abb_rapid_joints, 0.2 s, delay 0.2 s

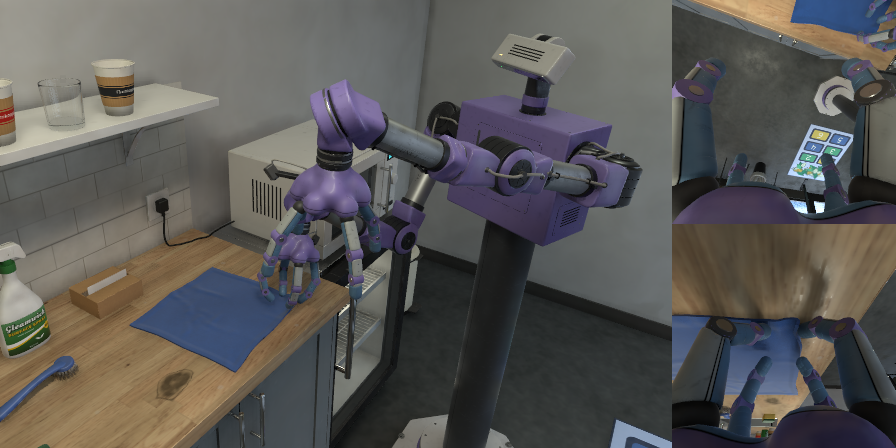R joints 25 -3 99 130 140 58, 645 -206 937, 26 13 -96, 30 93 21, 60, tips 0 -39 178, 40 0 179, 0 41 179, -40 0 179. L joints 98 -8 17 123 150 -148, 776 139 1275, 2 -6 -100, -11 -99 6, 195, tips 0 110 179, 110 0 179, 0 -110 179, -110 0 179. Camera 1276 827 1772, -54 -71 -45, -81 58 5
T_ROB_R: MoveAbsJ [25.3,-3.1,99.2,130.3,140.3,57.9], vmax, fine, tool0;
T_ROB_R: g_MoveTo 60.5;
T_ROB_R: Set_thumb [0.0,-38.6,178.2];
T_ROB_R: Set_index [39.5,0.1,178.7];
T_ROB_R: Set_middle [-0.1,41.5,178.7];
T_ROB_R: Set_ring [-40.5,0.0,178.7];
T_ROB_L: MoveAbsJ [98.4,-7.7,16.7,123.0,150.1,-148.5], vmax, fine, tool0;
T_ROB_L: g_MoveTo 195.4;
T_ROB_L: Set_thumb [0.0,109.8,178.8];
T_ROB_L: Set_index [109.9,0.0,178.8];
T_ROB_L: Set_middle [0.0,-109.8,178.8];
T_ROB_L: Set_ring [-109.9,0.0,178.8];

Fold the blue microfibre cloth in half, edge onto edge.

T_ROB_R: MoveAbsJ [24.8,-1.8,99.6,132.2,140.0,58.5], vmax, fine, tool0;
T_ROB_R: g_MoveTo 47.1;
T_ROB_R: Set_thumb [0.0,-32.2,179.2];
T_ROB_R: Set_index [31.6,0.1,178.8];
T_ROB_R: Set_middle [-0.1,32.5,178.7];
T_ROB_R: Set_ring [-32.5,0.0,178.7];
T_ROB_L: MoveAbsJ [98.5,-7.8,16.4,123.2,149.8,-148.2], vmax, fine, tool0;
